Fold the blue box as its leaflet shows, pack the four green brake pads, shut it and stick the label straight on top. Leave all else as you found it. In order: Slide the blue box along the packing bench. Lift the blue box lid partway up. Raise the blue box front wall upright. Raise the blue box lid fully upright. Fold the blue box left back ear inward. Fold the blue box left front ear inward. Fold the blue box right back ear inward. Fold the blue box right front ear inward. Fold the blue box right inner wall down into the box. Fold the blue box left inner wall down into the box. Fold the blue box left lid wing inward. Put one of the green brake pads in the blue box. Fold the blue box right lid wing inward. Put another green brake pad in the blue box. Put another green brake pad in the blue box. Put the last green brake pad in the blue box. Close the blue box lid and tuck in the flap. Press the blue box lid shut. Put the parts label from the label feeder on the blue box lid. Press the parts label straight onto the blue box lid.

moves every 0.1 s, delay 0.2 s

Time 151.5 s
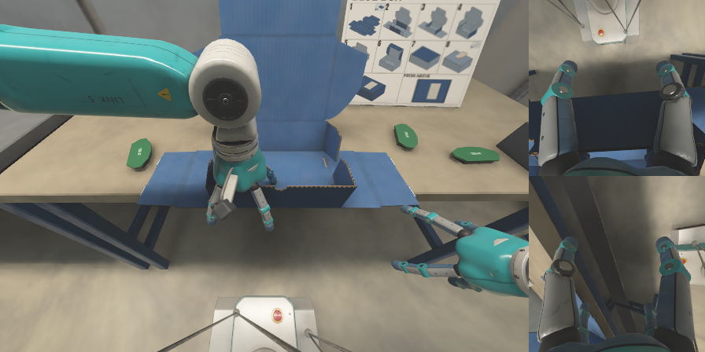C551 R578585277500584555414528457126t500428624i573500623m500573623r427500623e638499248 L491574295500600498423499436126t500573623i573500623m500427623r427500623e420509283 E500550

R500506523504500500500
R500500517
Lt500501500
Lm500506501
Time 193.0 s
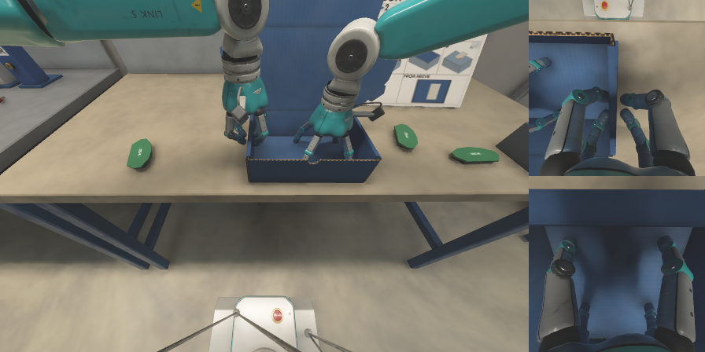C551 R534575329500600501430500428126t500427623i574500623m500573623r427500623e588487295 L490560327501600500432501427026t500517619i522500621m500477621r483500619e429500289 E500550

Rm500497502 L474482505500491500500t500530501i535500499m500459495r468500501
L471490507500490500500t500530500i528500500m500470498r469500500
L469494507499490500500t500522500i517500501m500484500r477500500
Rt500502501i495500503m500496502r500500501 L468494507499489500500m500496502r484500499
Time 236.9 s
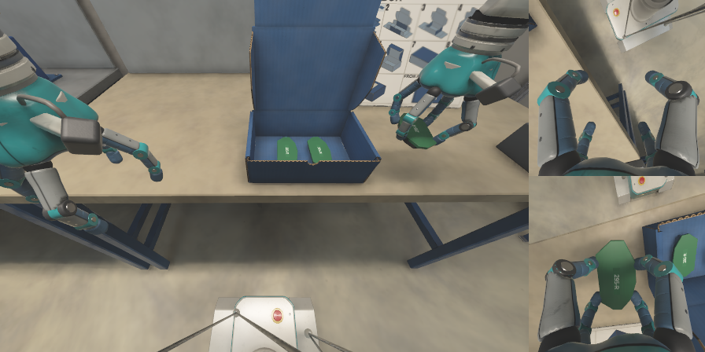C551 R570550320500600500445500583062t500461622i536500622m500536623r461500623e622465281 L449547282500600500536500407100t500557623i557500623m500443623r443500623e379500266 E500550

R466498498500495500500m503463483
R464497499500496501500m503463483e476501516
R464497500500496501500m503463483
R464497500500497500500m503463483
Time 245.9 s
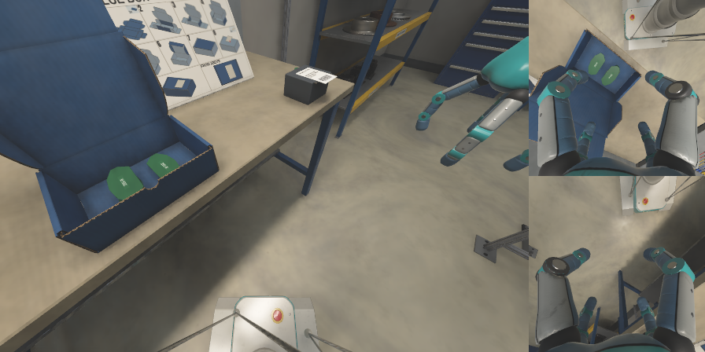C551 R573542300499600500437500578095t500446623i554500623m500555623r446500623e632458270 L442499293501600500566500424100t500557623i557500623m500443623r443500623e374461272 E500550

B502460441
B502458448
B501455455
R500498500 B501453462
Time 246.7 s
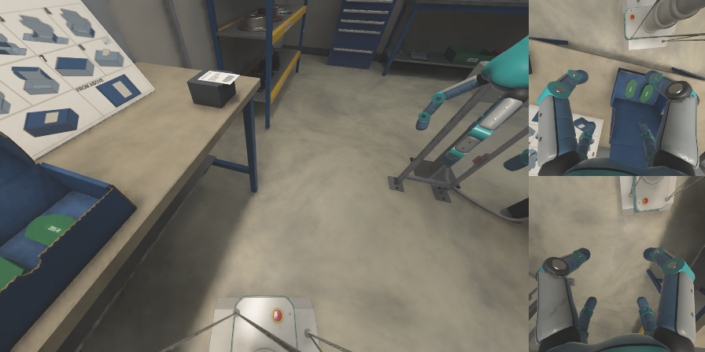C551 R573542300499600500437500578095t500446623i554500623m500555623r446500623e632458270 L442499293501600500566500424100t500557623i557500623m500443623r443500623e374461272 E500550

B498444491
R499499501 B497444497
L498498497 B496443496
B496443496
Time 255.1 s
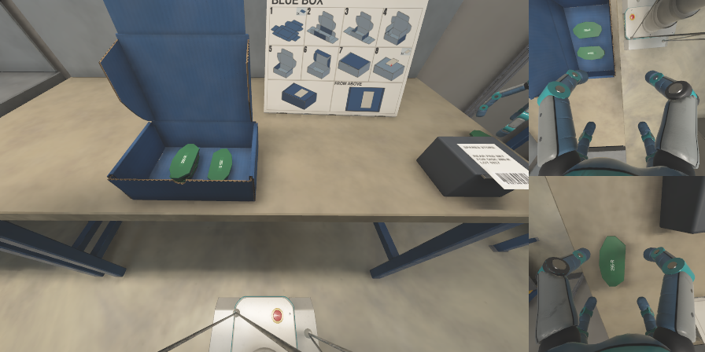C551 R644561340498600502440497580095t500446623i554500623m500555623r446500623e626479275 L442500293501600500566500424100t500557623i557500623m500443623r443500623e374461271 E500550

R500499500e500500501 L500499499e500503501
R499504501e501514498 L500504499e501513502
R499511500e502532493 L500512499e502525503
R501518499e500539493 L500518499e502531503
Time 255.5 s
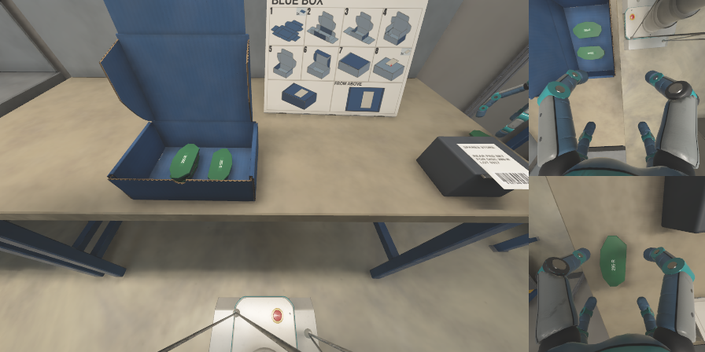C551 R645561341498600503440497580095t500446623i554500623m500555623r446500623e626479275 L442500293501600500566500424100t500557623i557500623m500443623r443500623e374461272 E500550

R501519499e499539495 L500519500e502530503
R500515499e500535495 L500515500e503527503
R500507500e499527496 L500507499e503519503
R501499500
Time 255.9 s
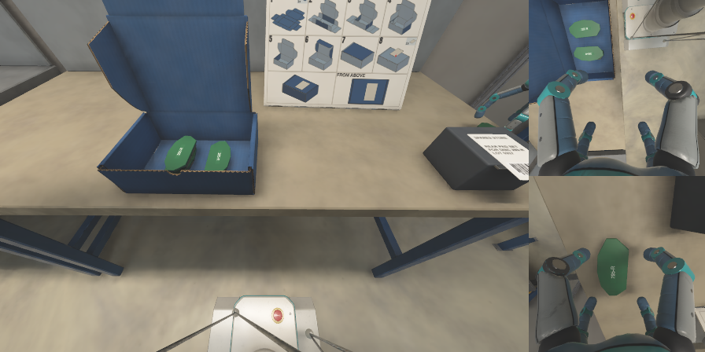C551 R644562341498600503440497580095t500446623i554500623m500555623r446500623e626488272 L442501293501600500565500424100t500557623i557500623m500443623r443500623e374467273 E500550

hold
hold
hold
R503502501
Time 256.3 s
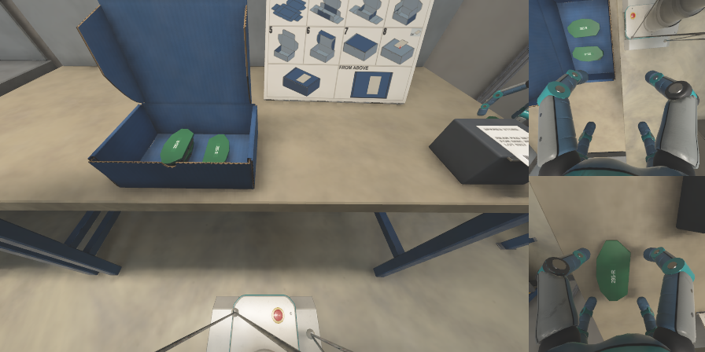C551 R645560341498600503440497580095t500446623i554500623m500555623r446500623e626491271 L442499293501600500566500425100t500557623i557500623m500443623r443500623e375468274 E500550

R505505501500499500500
R504507501
R502507500
R501504499
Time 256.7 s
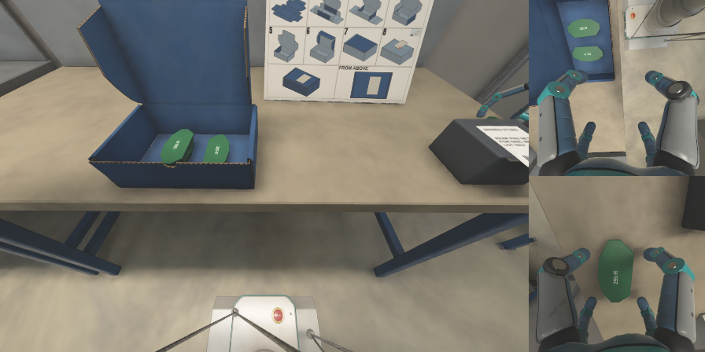C551 R646561341498600503440497580095t500446623i554500623m500555623r446500623e625491273 L442500293501600500566500424100t500557623i557500623m500443623r443500623e375468274 E500550

hold
hold
hold
Rt500505500i494500500m500494500r506500500
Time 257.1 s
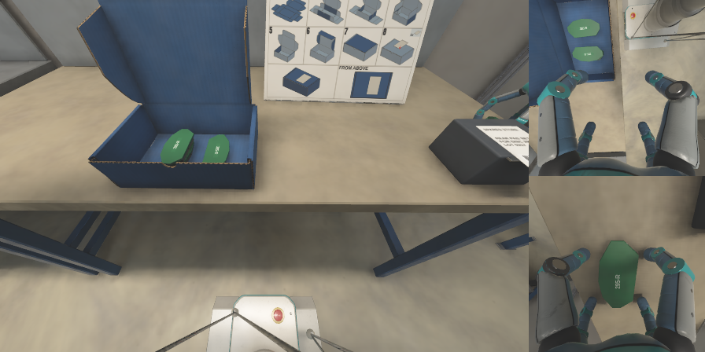C551 R646564341498600503440497580095t500446623i554500623m500555623r446500623e623492274 L442500293501600500566500424100t500557623i557500623m500443623r443500623e375468274 E500550

hold
Ri495500500m500494500r506500500
Rt500502500i495500500m500495500r506500500
Ri495500500m500495500r506500500
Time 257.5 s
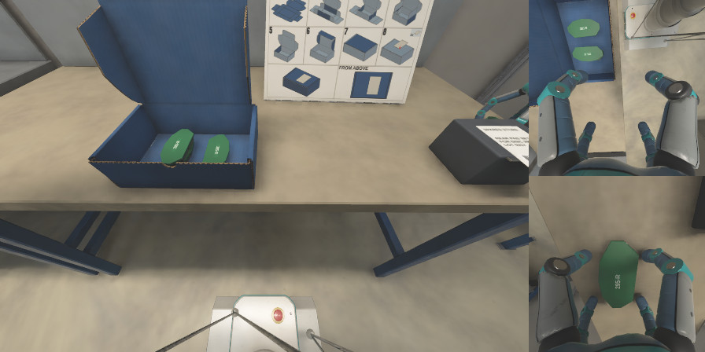C551 R646564341498600503440497580088t500449623i550500623m500551623r450500623e623492274 L442500293501600500566500424100t500557623i557500623m500443623r443500623e375468274 E500550

Rt500502500i495500500m500495500r506500500
Rt500503500i495500500m500495500r505500500
Rt500504500i495500500m500495500r505500500
Rt500505500i500500501m500495500r505500500
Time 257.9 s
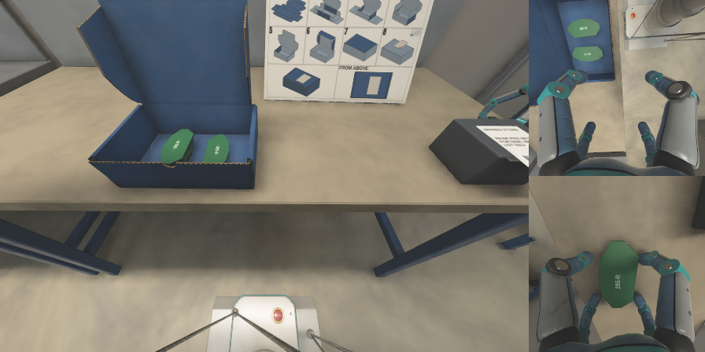C551 R646564341498600503440497580080t500451623i545500623m500545623r456500623e623492274 L442500293501600500566500424100t500557623i557500623m500443623r443500623e375468274 E500550

Rt500505500i501500500m500495500r505500500 L500498499
Rt500505500m500501500r500500501
Rt500505500m500501500r499500500
Rt500505500
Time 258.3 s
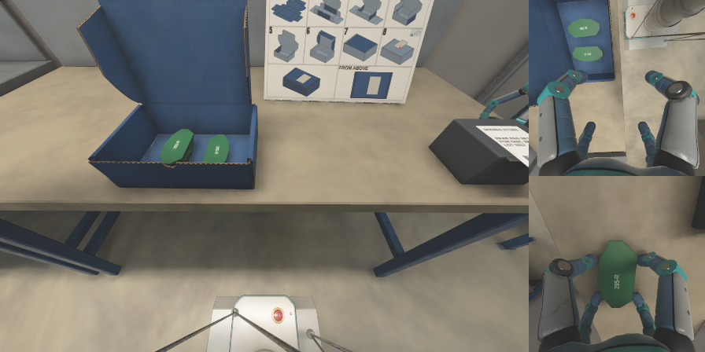C551 R646564341498600503440497580071t500457623i544500623m500541623r461500623e623492274 L442500293501600500566500424100t500557623i557500623m500443623r443500623e375468274 E500550

Rt500502500
Rt500509498i484500498m500484497r516500497
Rt500519494i469500491m500469490r531500490
Rt500527490i460500484m500460483r539500483
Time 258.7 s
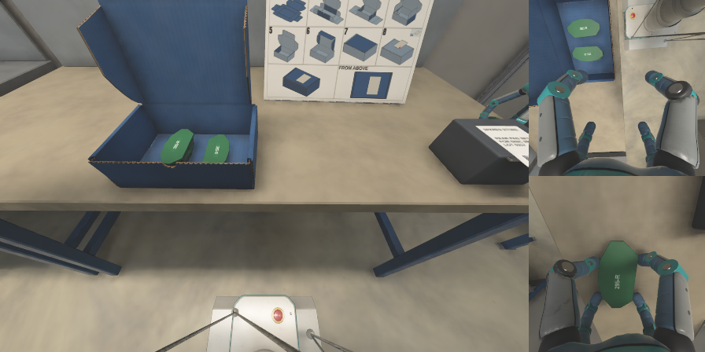C551 R646564341498600503440497580068t500461623i544500623m500543623r460500623e623492274 L442499293501600500566500424100t500557623i557500623m500443623r443500623e375468274 E500550

Ri463500485m500462484
hold
R500488499
R500470498
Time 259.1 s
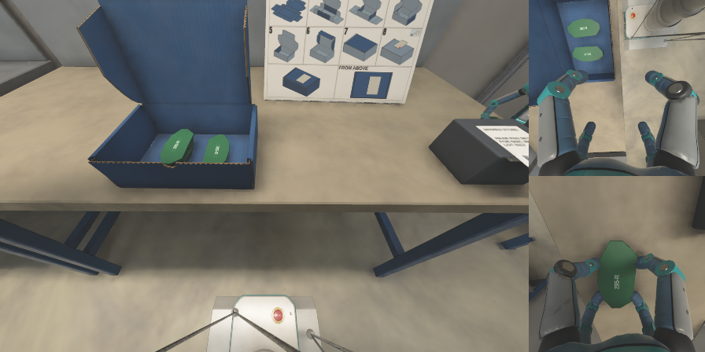C551 R646564341498600503440497580062t500463622i539500622m500538622r463500623e623492274 L442499293501600500566500424100t500557623i557500623m500443623r443500623e375468274 E500550

R496458495
R490455492
R482461490500499501500
R475469488
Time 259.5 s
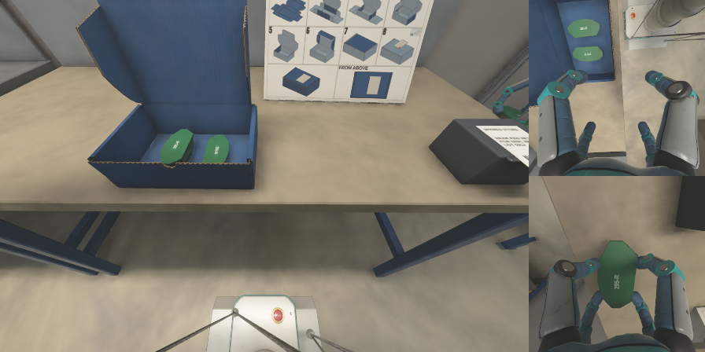C551 R646554340498600503440497580062t500463622i539500622m500538622r463500623e628488270 L442499293501600500566500424100t500557623i557500623m500443623r443500623e375468273 E500550

R469478487
R463487485500499500500
R460494484
R459494484500499501500
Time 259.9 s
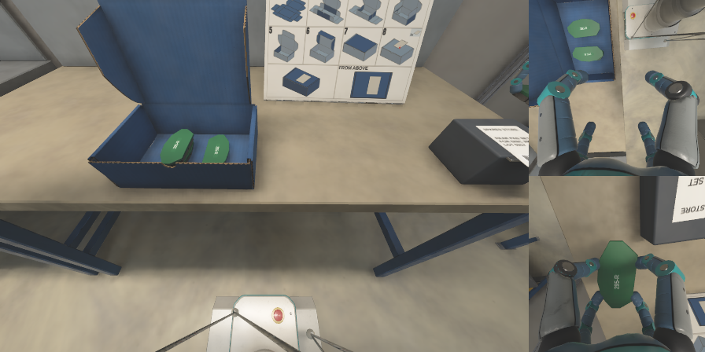C551 R635541336498600503439496579062t500463622i539500622m500538622r463500623e636484262 L442499293501600500566500424100t500557623i557500623m500443623r443500623e375468274 E500550

R459494486500499501500
R459496489500499500500
R457498491500498500500
R457498493
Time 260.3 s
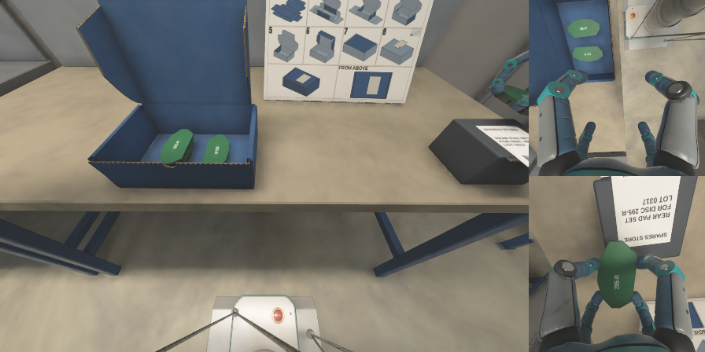C551 R618539329498600503438496578062t500463622i539500622m500538622r463500623e638484257 L442499293501600500566500424100t500557623i557500623m500443623r443500623e375468274 E500550

R457497493500499501500m499463485
R458497491499498501500i465499486m499463485r537499483
R458498491i465499486m499464485r537499483
R457497492500499500500i465499486m499464485r537499483
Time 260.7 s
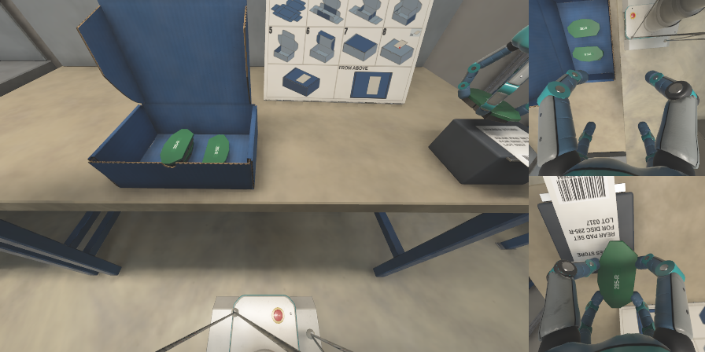C551 R599540325498600503436496577061t500463622i539500622m500538622r463500623e636487260 L442499293501600500566500424100t500557623i557500623m500443623r443500623e375468274 E500550

R456497493500499500500i465499486m498464485r537499483
R456497492500498500500i465499486m498464485r537499483
R458497492i465499486m498464485r537499483
R458497492i465499486m498464485r537499483
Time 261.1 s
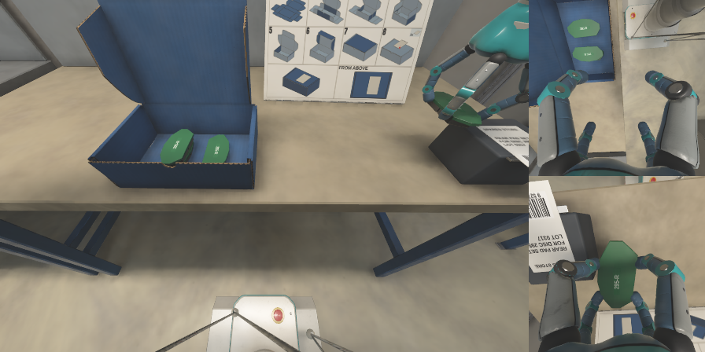C551 R580540322498600503435497576061t500463622i539500622m500538622r463500623e629492267 L442499293501600500566500424100t500557623i557500623m500443623r443500623e375468274 E500550

R457498491500499500500i465499486m498464485r537499483
R457497491500498500500i465499486m498464485r537499483
R458497491500498501500i465499486m498464485r537499483
R457497491i465499486m498464485r537499483
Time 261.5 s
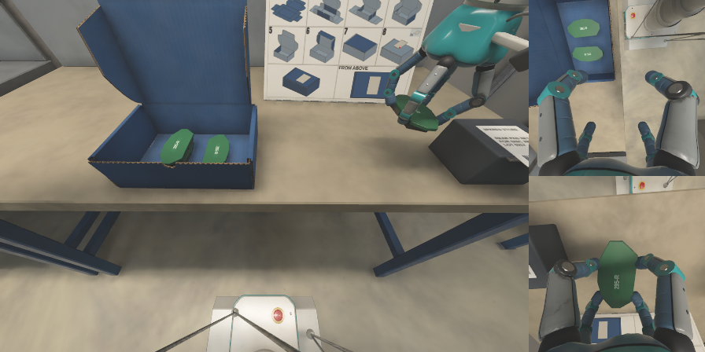C551 R561540318498600503433497574061t500463622i539500622m500538622r463500623e620496274 L442499293501600500566500424100t500557623i557500623m500443623r443500623e375468274 E500550

R457497491500499500500i465499486m498464485r537499483e473496521
R457497491500498500500i465499486m498464485r537499483
R458497492i465499486m498464485r537499483
R457498492500499500500i465499486m498464485r537499483
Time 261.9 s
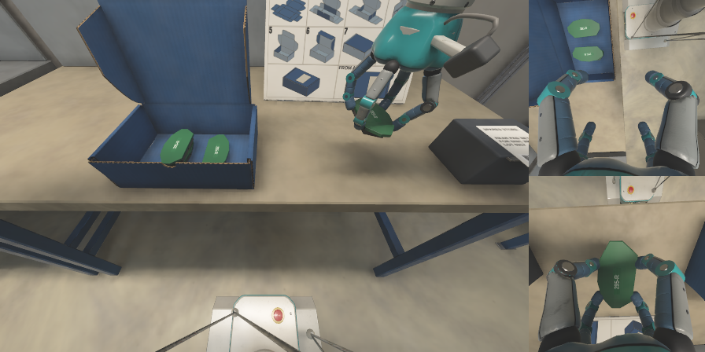C551 R542539314497600502432496573061t500463622i539500622m500538622r463500623e608498282 L442499293501600500566500424100t500557623i557500623m500443623r443500623e375468274 E500550

R457498492500498500500i465499486m497464485r537499483e464498515
R457497492i465499486m497464485r537499483e467489516
R458497492i465499486m497464485r537499483
R458497492500499500500i465499486m497464485r537499483
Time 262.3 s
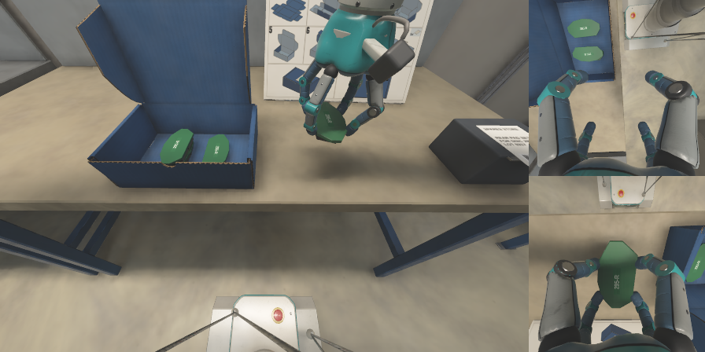C551 R523539311498600502430497571061t500463622i539500622m500538622r463500623e593498289 L442499293501600500566500424100t500557623i557500623m500443623r443500623e375468274 E500550

R457497494501498500500i465498486m497464485r537499483
R457496497i465498486m497464485r537498483
R457496499500499501500i465498486m497464485r537498482
R457497500i465498486m497464485r537498482
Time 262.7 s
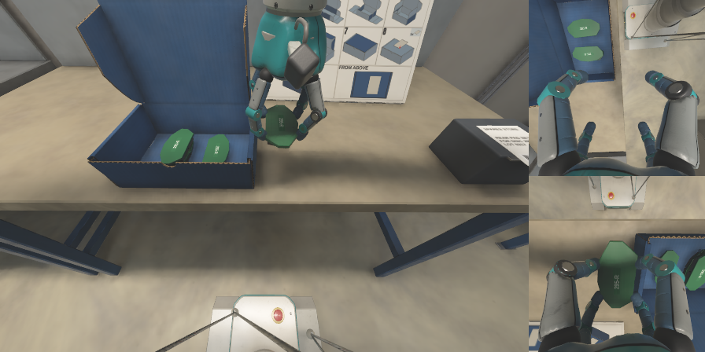C551 R504539308498600502428497570061t500463622i538500622m500538622r463500623e576496293 L442499293501600500566500424100t500557623i557500623m500443623r443500623e375468274 E500550

R457498502500499500500i465498486m497464485r537498483
R459499507i465498486m497464485r537498483
R467504515i465498486m497464485r537498483
R481514522i465498486m497464485r537498482
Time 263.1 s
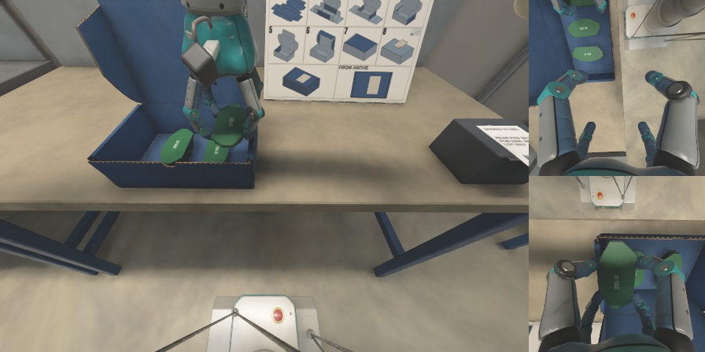C551 R485539308498600502428497569061t500463622i538500622m500538622r463500622e557493293 L442499293501600500566500424100t500557623i557500623m500443623r443500623e375468274 E500550

R493524520i465498486m497464485r537498482
R500533511i465498486m497464485r537498482
R501529502i465498486m496464485r537498482
R501513499i465498486m496464485r537498482
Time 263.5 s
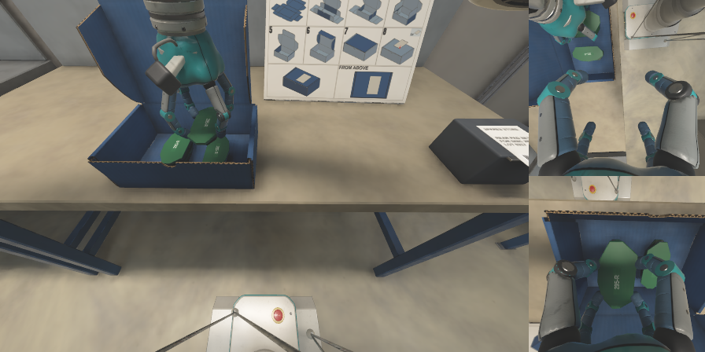C551 R475546316498600502428497569061t500463622i538500622m500538622r463500622e544492290 L442499293501600500566500424100t500557623i557500623m500443623r443500623e375468274 E500550

Ri465498486m496464485r537498482
Ri465498486m496464485r537498482
Ri465498486m496464485r537498482
R500500500i465498486m496464485r537498482
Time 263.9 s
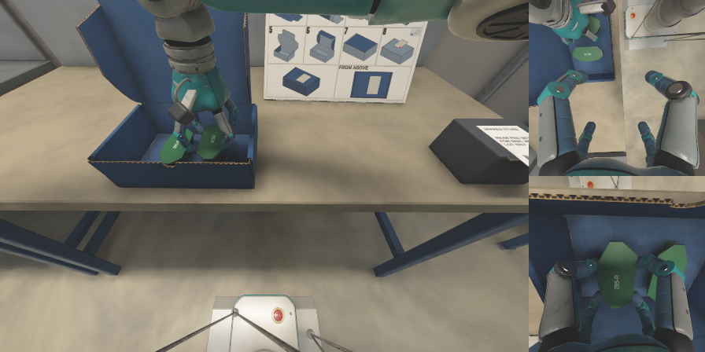C551 R475554316498600502427497569061t500463622i538500622m500538622r463500622e544496288 L442499293501600500566500424100t500557623i557500623m500443623r443500623e375468274 E500550

R500503501i465498486m496464485r537498482
R500505501i466498486m496464485r537498482
R500505501i466498486m496464485r537498482
R500505501i466498486m496464485r537498482
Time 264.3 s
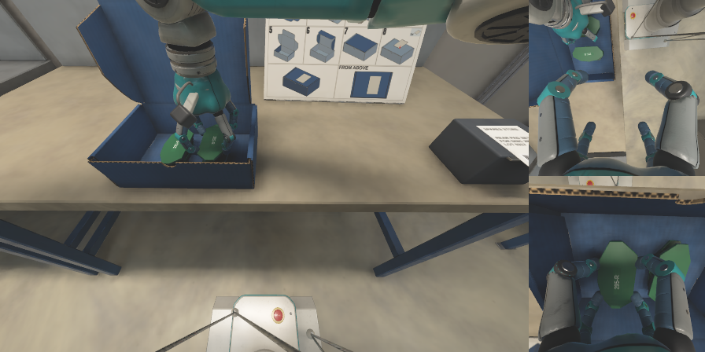C551 R475556317497600502427497569061t500463622i538500622m500538622r463500622e543496288 L442499293501600500566500424100t500557623i557500623m500443623r443500623e375468274 E500550

R500505502i466498487m496464486r537498483
R500503501i466498487m496464486r537498483
Ri466498487m496464486r537498483
Ri466498487m496464486r537498483
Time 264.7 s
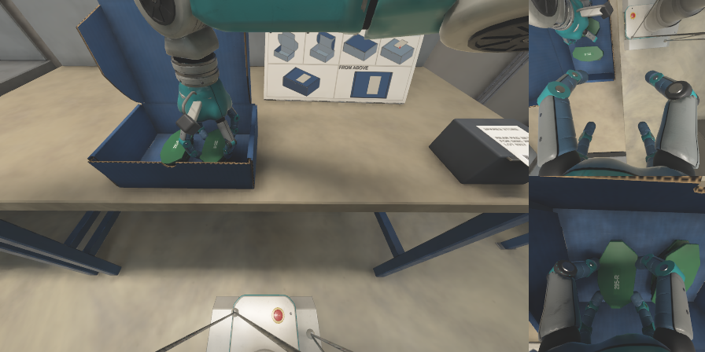C551 R475559318497600502427497569061t500463622i538500622m500538622r463500622e542497287 L442499293501600500566500424100t500557623i557500623m500443623r443500623e375468274 E500550

Ri466498487m496464486r537498483
Ri466498487m496464486r537498483
R500499499t500514496i482499495m498481495r521499494
Rt500499500i499500500m500499500r501500500
Rt500499500i501500500m500501500r499500500
Rt500498500i502500500m500502500r498500500
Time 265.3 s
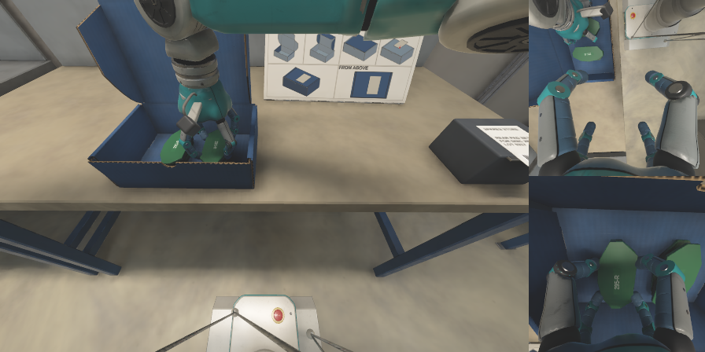C551 R475559318498600502427497569063t500462622i540500623m500539623r462500623e542497287 L442499293501600500566500424100t500557623i557500623m500443623r443500623e375468274 E500550

Rt500497500i503500500m500503500r497500500
Rt500493500i507500500m500507500r492500500
Rt500487500i512500500m500512500r486500500
Rt500490500i509500500m500510500r490500500
Rt500495500i505500500m500505500
Ri501500500r499500500
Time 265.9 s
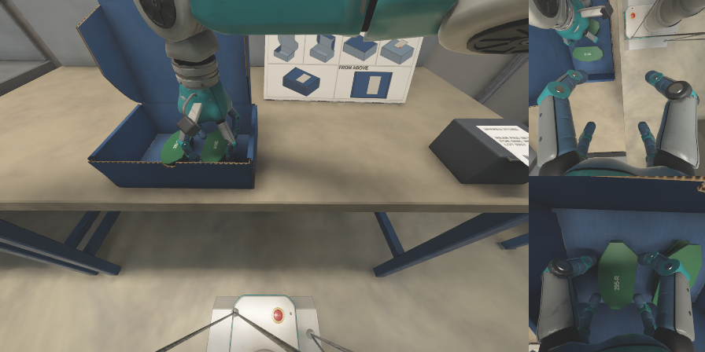C551 R475560318498600502427497569080t500453622i547500623m500547623r453500623e542497287 L442499293501600500566500424100t500557623i557500623m500443623r443500623e375468274 E500550

hold
hold
hold
E500492
E500472
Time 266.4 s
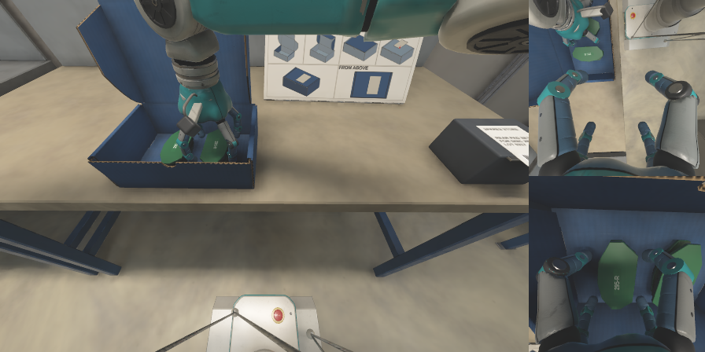C551 R475560318497600502427497569090t500448622i552500623m500552623r448500623e542497287 L442499293501600500566500424100t500557623i557500623m500443623r443500623e375468274 E500550

E500451
E500443
E500457
hold
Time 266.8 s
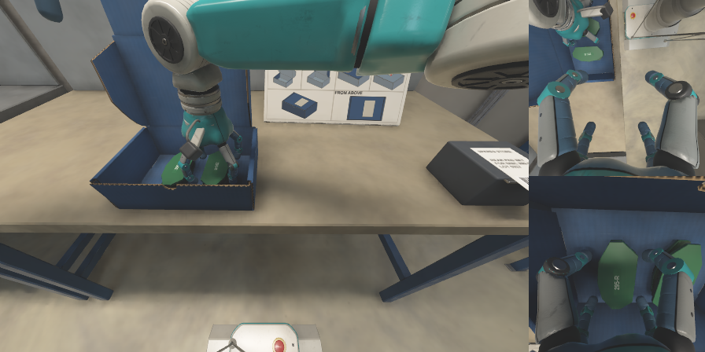C544 R475562316497600502427497569090t500448622i552500623m500552623r448500623e542500285 L442502291501600500566500425100t500557623i557500623m500443623r443500623e375471272 E500543

hold
hold
hold
hold
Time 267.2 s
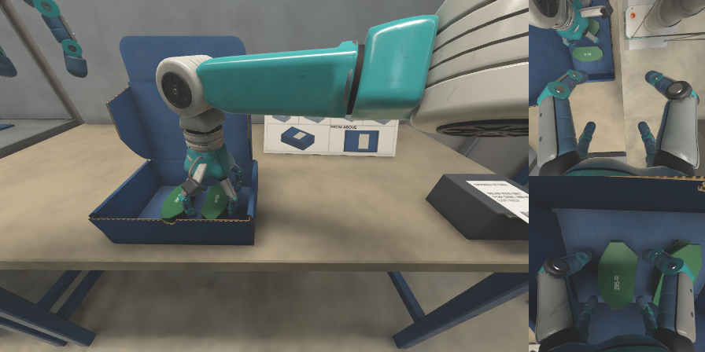C537 R475565315497600502427497569090t500448622i552500623m500552623r448500623e542503284 L442505290501600500566500425100t500557623i557500623m500443623r443500623e375473271 E500536

hold
R499484500 L496489508t500503500i503500500m500497500r497500500e498486498
R499471500501501500500e501493504 L492479518500499500500t500512500i511500500m500489500r489500500e497472496
R500467500503501500500e506489508 L491475521t500513501i515500500m500485500r485500500e497467496
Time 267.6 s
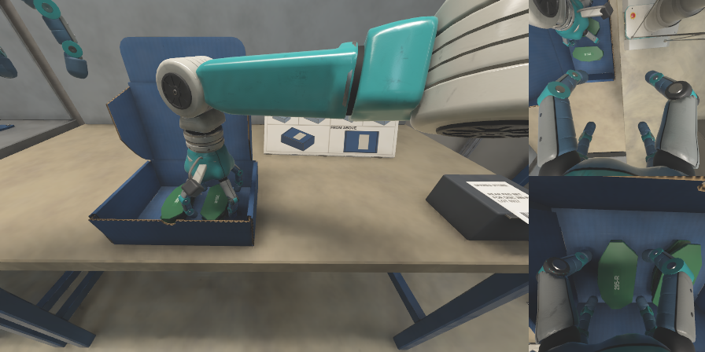C537 R475565315498600502427497569090t500448622i552500623m500552623r448500623e542503284 L441504290501600500565499424101t500557623i557500623m500443623r443500623e375473271 E500536

R500470499506501500500 L492477522500499500500e501470497
R499473499510501499500 L496483526500498500500t500505500e505475501
R499477497513501499500 L500489529
R499479497515501499500 L502493530501498500500e512494511
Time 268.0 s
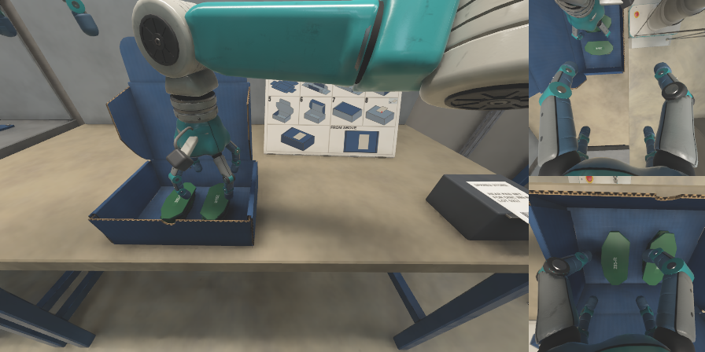C537 R475551316498600509428492569090t500448622i552500623m500552623r448500623e544498287 L438495301500600500567499426126t500570624i572500623m500428623r428500623e374460269 E500536

R500482499516501499500 L502495530t500501500
R500485501516500499500 L502493531501498500500e514491511
R500488502515499500500 L502493531500498500500
R500489503515498500500 L503493531
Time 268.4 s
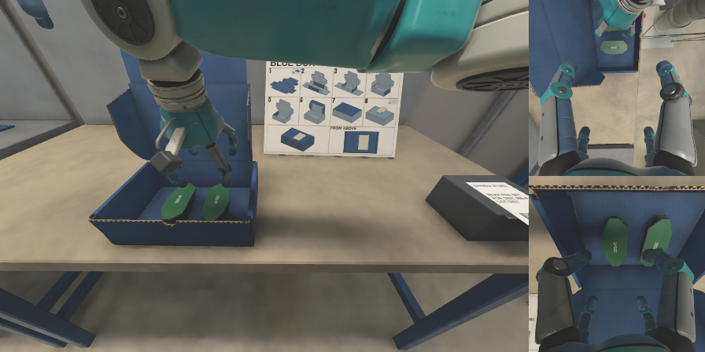C537 R474544316499595532429477566090t500448622i552500623m500552623r448500623e547495289 L438493315501600500569499428126t500573623i573500623m500427623r427500623e379457274 E500536

R500490504515498500500 L505495530501499500500
R500490504515498500500 L510496528
R500490503515498500500 L516497527
R500490503515498501500 L519497526
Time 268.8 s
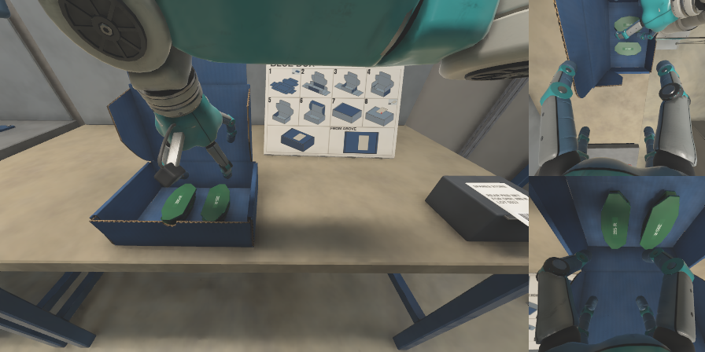C537 R474540318497585553427462558090t500448622i552500623m500552623r448500623e548493290 L440491328501600500571499429126t500573623i573500623m500427623r427500623e387455280 E500536

R500490504515498501500 L519498526
R501491505516499500500 L518497526
R501492506516500500500 L518497527
R500493507515500501500 L518497526
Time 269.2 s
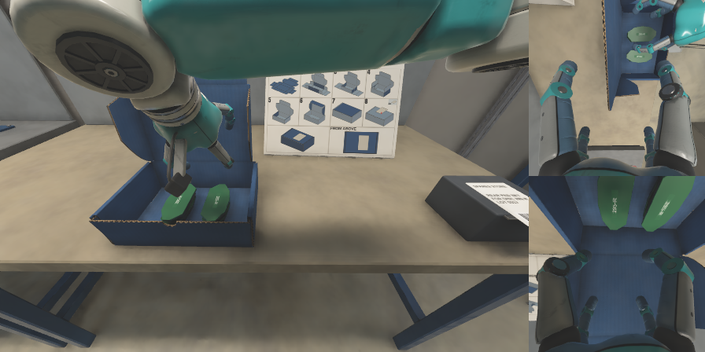C537 R474536321495570571426449545090t500448622i552500623m500552623r448500623e549492291 L448491341501600500571499429126t500573623i573500623m500427623r427500623e399455287 E500536

R500494507515500501500e497497501 L519499526
R500494507516500501500 L521500524
R500494508516500501500 L522502522
R500494509515500501500 L520505519
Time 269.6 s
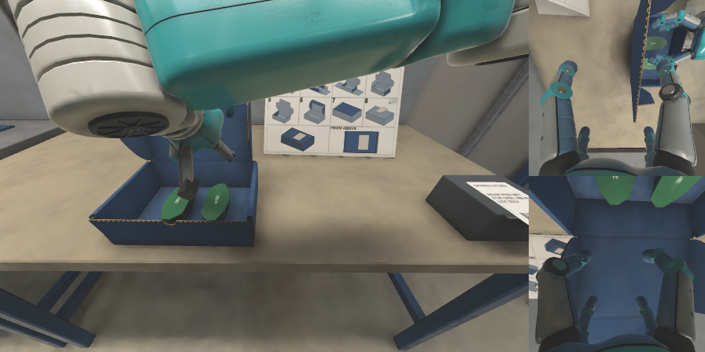C537 R474532325494552585427439532090t500448622i552500623m500552623r448500623e548490291 L456490353501600500570499429126t500573623i573500623m500427623r427500623e416453292 E500536

R500495509515500500500 L516511515
R500495515515503500500 L509519508
R500495519513505501500 L503525502
R500496513508503500500 L499517500500499500500
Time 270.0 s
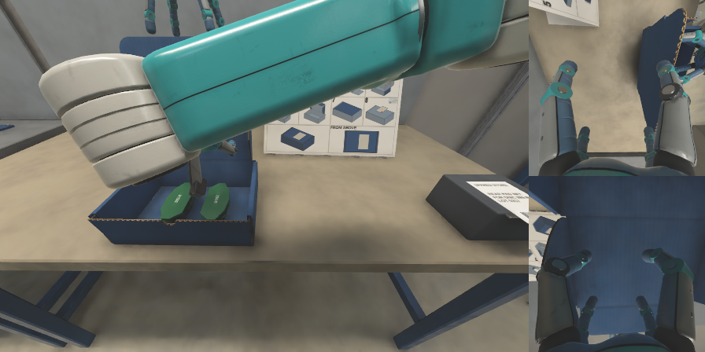C537 R474530330494530595428432517090t500448622i552500623m500552623r448500623e546491291 L464495361501600500570499429126t500573623i573500623m500427623r427500623e436454294 E500536

L499505499
hold
hold
R499499499
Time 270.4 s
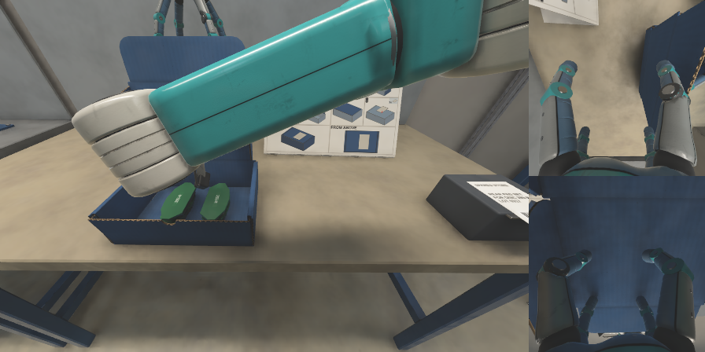C537 R474529334497521598429431513090t500448622i552500623m500552623r448500623e543492289 L464501361501600500571500429126t500573623i573500623m500427623r427500623e436458295 E500536

hold
L501498496
L500497492
L499497489
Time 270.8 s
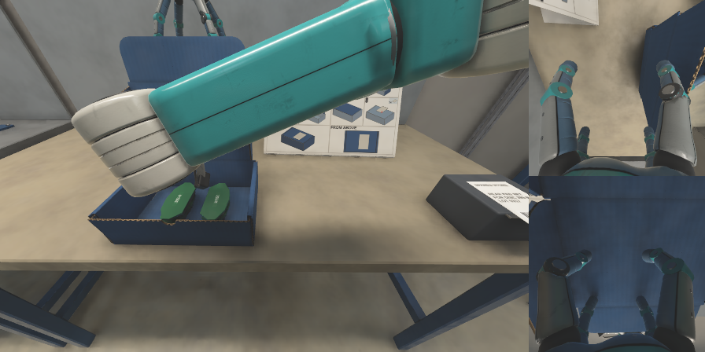C537 R474529334497521598429431513090t500448622i552500623m500552623r448500623e543492289 L464501361501600500571500430126t500573623i573500623m500427623r427500623e436458295 E500536

L499497488
L499497488
L500497488
L500498488
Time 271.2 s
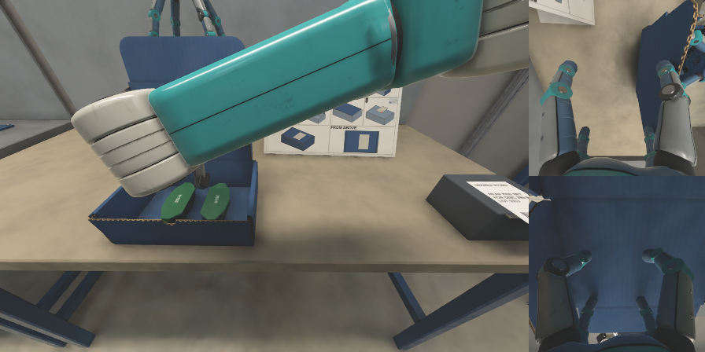C537 R474529334497521598429431513090t500448622i552500623m500552623r448500623e543492289 L464500357501600500571500430126t500573623i573500623m500427623r427500623e428458295 E500536

L500499488
Rt500500501r500500501 L500501488
L500502487r498500500
L500503488
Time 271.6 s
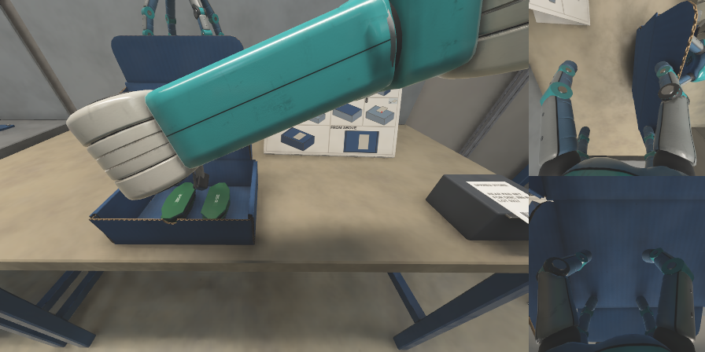C537 R474529334497520598429431513090t500448623i552500623m500552623r448500622e543492289 L464500352501600501571500430126t500571624i573500623m500427623r428500623e422458294 E500536

L500504488t500503498
L500506489t500504498r498500499
L500507489
L500508490t500504498
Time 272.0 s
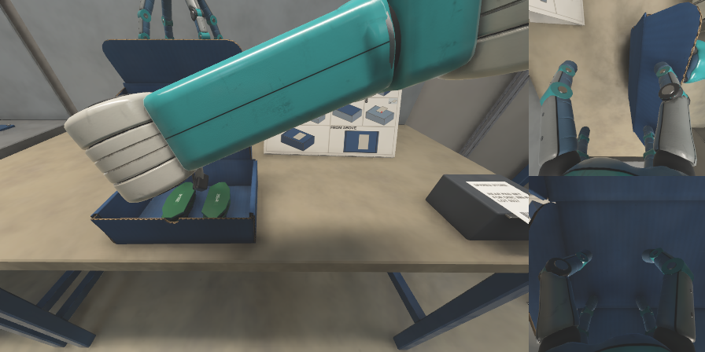C537 R474529333497520598429430512090t500448623i552500623m500552623r448500623e543492289 L464501348501600500571500430126t500570624i573500623m500427623r428500624e417459294 E500536

Rm500500501 L500508491t500505498r497500498
L500509492
Rr500500501 L500510492
L501510493
